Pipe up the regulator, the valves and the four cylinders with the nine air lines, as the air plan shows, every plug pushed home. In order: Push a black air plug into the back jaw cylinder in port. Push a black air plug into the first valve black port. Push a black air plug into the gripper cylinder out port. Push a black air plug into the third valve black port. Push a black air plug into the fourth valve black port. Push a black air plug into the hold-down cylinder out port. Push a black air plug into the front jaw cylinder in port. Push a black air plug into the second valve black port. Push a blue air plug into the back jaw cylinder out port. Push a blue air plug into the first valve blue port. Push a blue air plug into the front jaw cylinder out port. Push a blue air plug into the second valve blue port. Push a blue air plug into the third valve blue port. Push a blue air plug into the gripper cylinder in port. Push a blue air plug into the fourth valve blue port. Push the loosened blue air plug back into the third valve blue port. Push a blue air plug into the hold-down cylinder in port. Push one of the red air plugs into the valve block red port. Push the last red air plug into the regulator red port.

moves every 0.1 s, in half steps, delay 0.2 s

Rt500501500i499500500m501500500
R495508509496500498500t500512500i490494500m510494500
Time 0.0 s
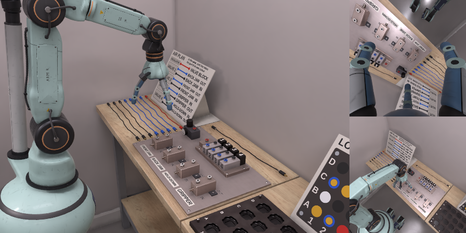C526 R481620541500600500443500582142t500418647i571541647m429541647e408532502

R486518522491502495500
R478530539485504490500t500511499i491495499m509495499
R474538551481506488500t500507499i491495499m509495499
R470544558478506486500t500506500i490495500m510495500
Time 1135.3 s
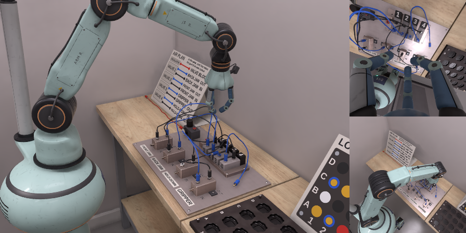C526 R533621520499599513515513402033t500457646i513507646m487508647e453528506

R491512507504536500500
R491514505502534500500
R491514505504534502500
R493514507504536502500
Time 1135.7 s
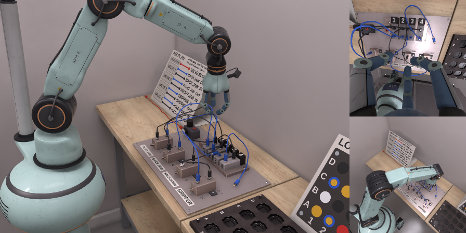C526 R531623522502599515492515401033t500457646i513507646m487508647e451527506

R493516507504536500500
R493518507504534498500
R495520507504534498500
R495524507504534498500
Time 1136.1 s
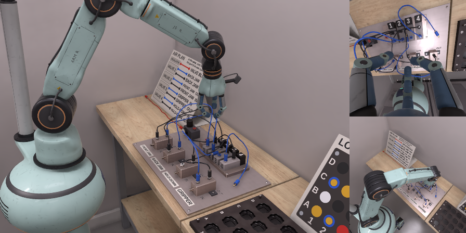C526 R530627523506598517467518407033t500457646i513507646m487508647e449526506

R493528507504534496500
R492530505504536496500
R492530505504536498500
R494534505504534498500
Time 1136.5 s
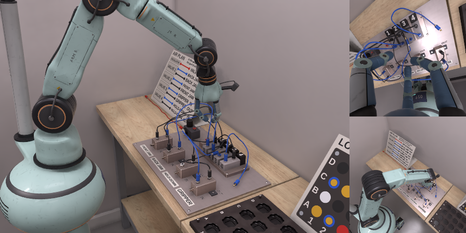C526 R529633524513598517444522420033t500457646i513507646m487508647e447525506

R494536505504534496500
R495540507504536496500
R495538507504532498500
R496530504504526498500
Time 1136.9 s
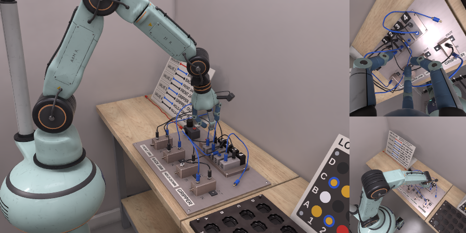C526 R528641526520597516425525438033t500457646i513507646m487508647e448526507

R498520502502518498500
R500510502500510498500
R500502500
R500500500500500500500
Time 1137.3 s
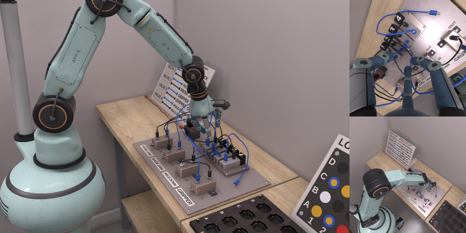C526 R527645526523596514418527450033t500457646i513507646m487508647e449527508

hold
hold
Rt500511500
hold
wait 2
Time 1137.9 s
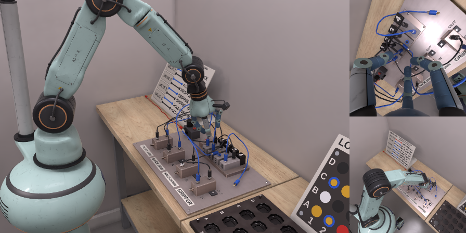C526 R527646526523596514418527450030t500462647i513507646m487508647e449527509

hold
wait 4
R500500500502502500500
R502502500506506499500
R502504500510510499500
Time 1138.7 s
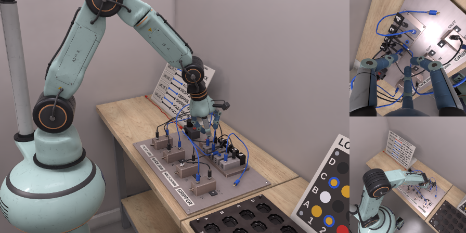C526 R527645526523596514418527450026t500468646i513507646m487508647e449527508

R500508500512512499500
R500510500512512499500
R502510500510512499500
R502512502512512499500
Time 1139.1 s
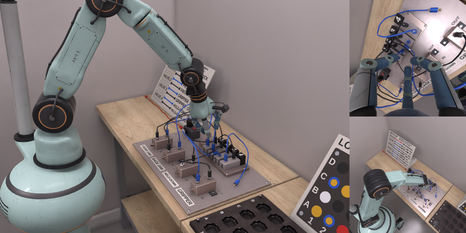C526 R528647526525595519414531459026t500468646i513507646m487508647e450527507

R500514502512512497500
R500516500512514497500
R502516502512514499500
R502518502512512499500
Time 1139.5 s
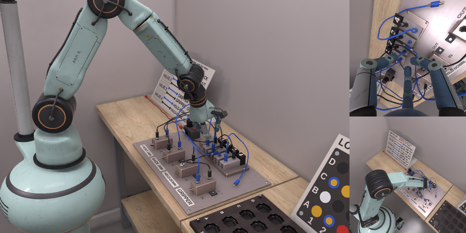C526 R528649527529593525412536470026t500468646i513507646m487508647e451528507

R502518502512512499500
R500518502512512499500
R500520502510512497500
R502524502508510497500
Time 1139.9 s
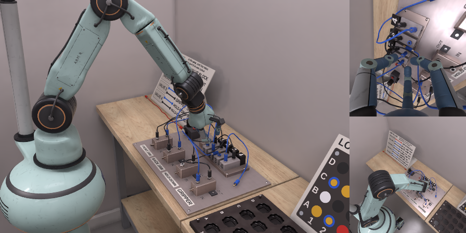C526 R529653527532590530410538482026t500468646i513507646m487508647e454529506

R504526504506506499500
R504530504504504500500
R502530504
R500532504
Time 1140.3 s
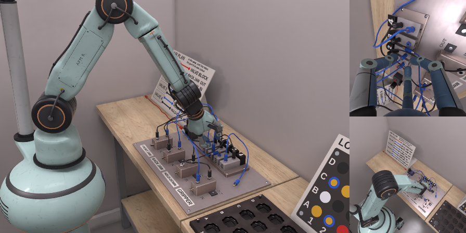C526 R529658528535588532409540489026t500468646i513507646m487508647e458532506

R502530504
R502526504
R500516502
R500508502
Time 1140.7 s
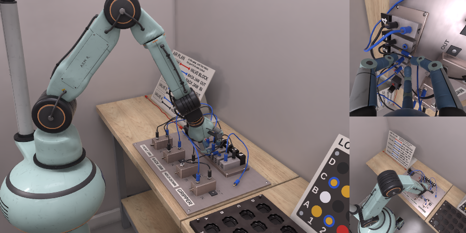C526 R530666529535588532409540490026t500468646i513507646m487508647e463536507

R500502500
hold
hold
hold
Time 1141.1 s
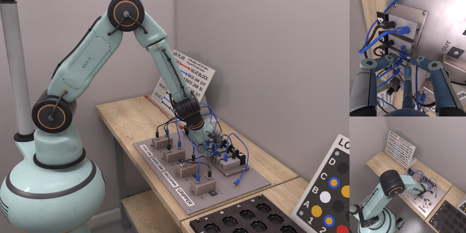C526 R530667529535588532409540490026t500468646i513507646m487508647e464537507

R500502500
R500506500
R502510498
R502512498
R502512498
R500512500
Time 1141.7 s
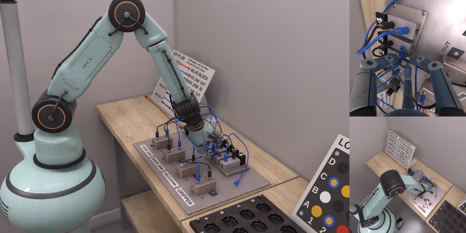C526 R530668529535588532409541490026t500468646i513507646m487508647e465538507

R500512500
R500512500
R502510502
R502508502
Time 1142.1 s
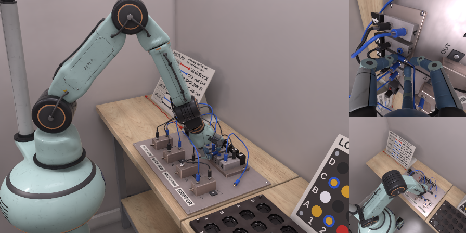C526 R530671529535588532409541490026t500468646i513507646m487508647e467539507

hold
hold
hold
hold
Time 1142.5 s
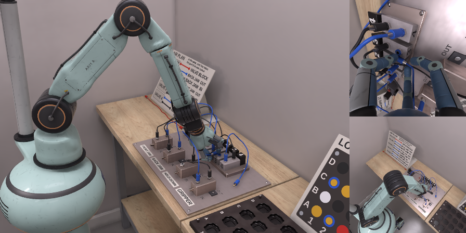C526 R530672529535588532409541490025t500468646i513507646m487508647e468540507

hold
Ri494497500m506496500
hold
hold
Ri497498500
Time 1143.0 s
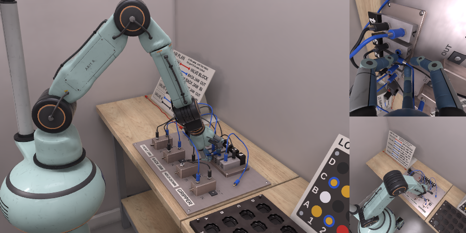C526 R530672529535588532409541490023t500468646i511506647m488506647e468540507

hold
hold
hold
hold
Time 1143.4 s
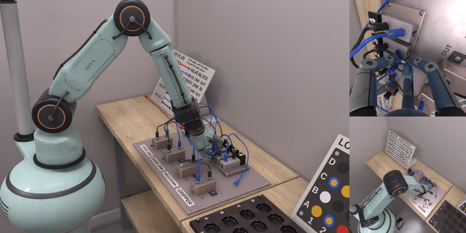C526 R530672529535588532409541490019t500468646i508504647m490504648e468540507

hold
hold
hold
Ri504502499m498503499
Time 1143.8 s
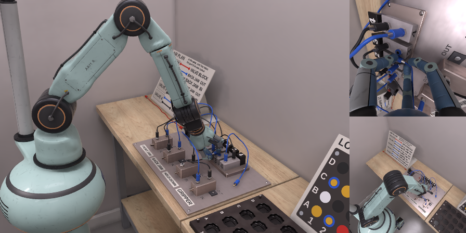C526 R530672529535588532409541490018t500468646i508504647m490504648e468540507

hold
hold
hold
hold
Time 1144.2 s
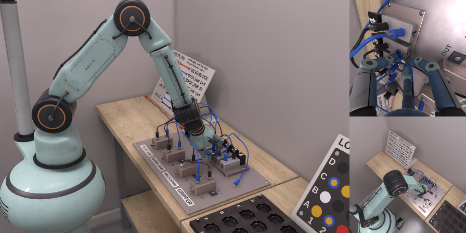C526 R530672529536588532409541490022t500468646i511506646m489506646e468540507

hold
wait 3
R502500502
R504500502
R504500504
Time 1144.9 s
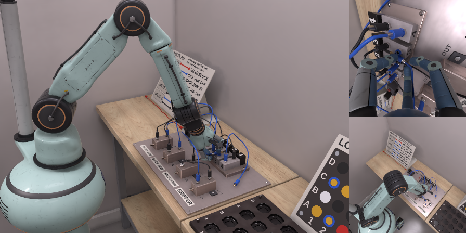C526 R530672529536588532409541490023t500468646i512506646m488507647e468540507

R504500504
hold
hold
hold
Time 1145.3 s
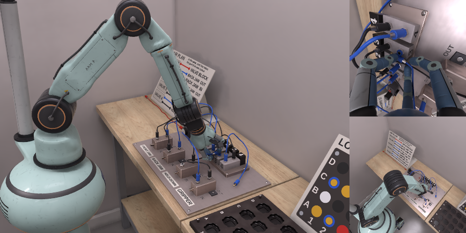C526 R531672530535588532409540490023t500468646i512506646m488507647e468540508

Ri495498500m505497500
hold
hold
hold
hold
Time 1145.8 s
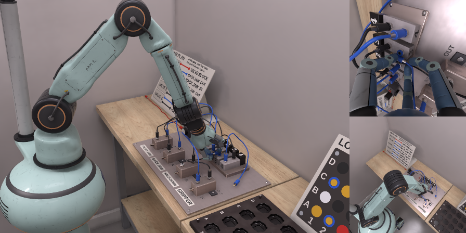C526 R531672530536588532409541490018t500468646i509505647m492505647e468540508

hold
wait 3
R498500498
R494498497
R491496493
